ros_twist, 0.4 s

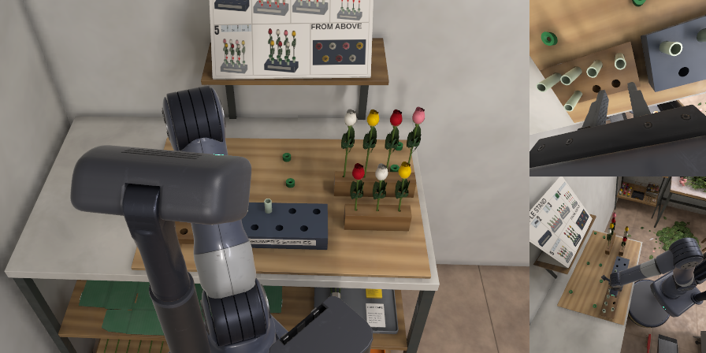R 439 -186 932, 0 0 -100, -71 -71 1, 34. Base. Camera -423 293 2014, 54 -43 -72, -66 -75 -5

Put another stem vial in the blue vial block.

twist: {linear: {x: 0.097, y: 0.143, z: -0.001}, angular: {x: 0.00, y: 0.00, z: 0.00}}
gripper: {position: 0.034}
cmd_vel: {linear: {x: 0.000, y: 0.000}, angular: {z: 0.000}}
